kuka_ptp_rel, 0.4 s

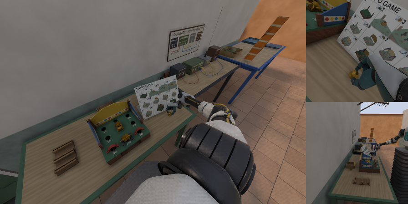R joints -10 60 67 101 -46 -42, 330 -570 60, -3 22 -97, 100 10 -1, 12, tips 15 28 124, 16 64 125, 7 45 63, -10 43 56, -22 42 51. Torso joints 440. Base. Head -46 46. Camera 46 -65 784, 48 -50 -72, -72 -70 0

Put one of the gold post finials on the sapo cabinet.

PTP_REL {A1 8.35, A2 -5.12, A3 5.78, A4 -8.31, A5 -11.18, A6 3.12}
GRIP(0.0)
